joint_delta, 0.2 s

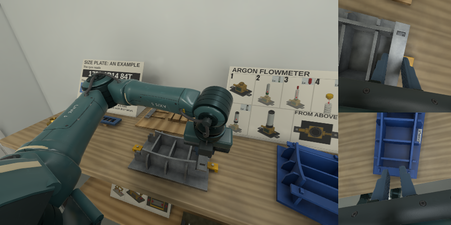R joints 107 48 -75 111 -85 97 49, 453 -172 175, 35 10 -93, 27 -96 0, 20. L joints 102 38 -88 124 -99 97 101, 415 129 64, 37 11 -92, 28 -96 0, 25. Torso joints 262. Base. Head 34 28. Camera 105 51 367, 73 49 -48, 56 -83 0

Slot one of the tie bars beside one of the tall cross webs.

L492501494503489495503475 B500500500
